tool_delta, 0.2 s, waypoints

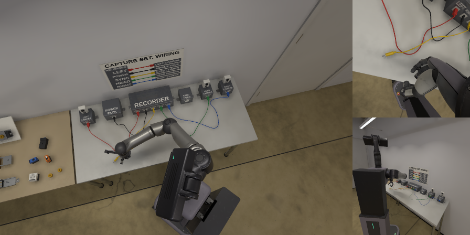R -306 1414 279, -17 79 -59, 21 62 76, 17, tips 14 18 91, 14 59 91, 5 36 63, -8 34 55. Base. Camera 1514, 1 93 38, 100 -1 0

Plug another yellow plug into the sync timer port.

R515509502477483475497t500503499i500498500m500500500r500500500 B500500500
